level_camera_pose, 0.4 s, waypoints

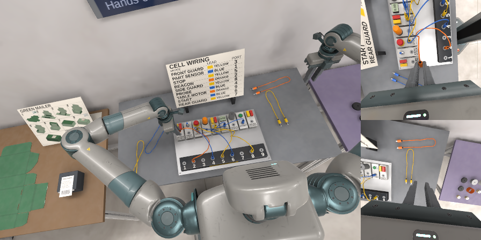R 510 885 643, 0 100 0, 99 0 13, 27. L -165 991 452, 17 99 -1, 16 -4 -99, 14. Base. Camera 1163, -13 88 46, 99 15 0
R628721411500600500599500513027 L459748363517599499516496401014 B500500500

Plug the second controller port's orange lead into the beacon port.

L485745375566575508514499401000
